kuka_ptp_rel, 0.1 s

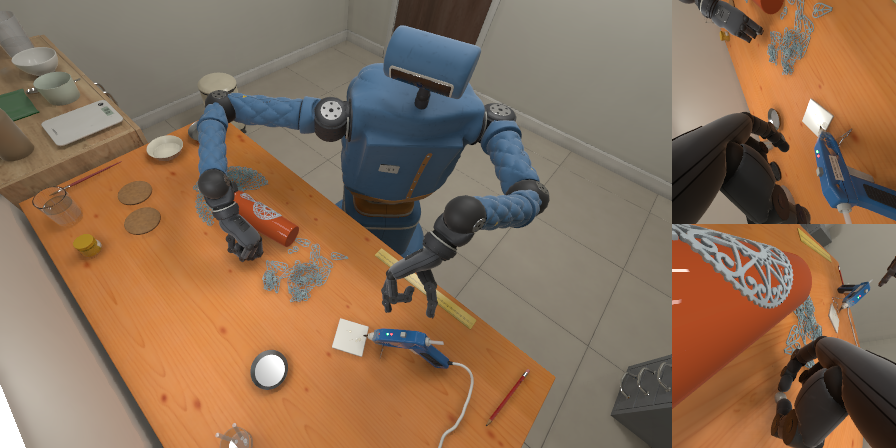R joints 85 99 -68 111 108 -52 -69, 515 -493 14, 34 -28 -90, 40 91 -13, 1, tips 17 33 108, 25 58 110, 6 45 63, -14 43 57. L joints 111 0 -64 66 68 -71 -59, 721 -96 171, 74 6 -67, 19 94 29, 46, tips 17 -4 123, 27 -88 125, 6 -44 74, -13 -40 66. Torso joints 124. Camera 958 -276 789, -59 5 -81, 1 100 5

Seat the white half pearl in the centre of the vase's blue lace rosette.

R: PTP_REL {A1 0.27, A2 1.02, A3 -0.33, A4 0.94, A5 0.09, A6 -0.27, A7 -0.49}
R: GRIP(0.0)
L: PTP_REL {A1 0.00, A2 0.00, A3 0.01, A4 -0.05, A5 0.02, A6 0.01, A7 -0.05}
L: GRIP(46.2)
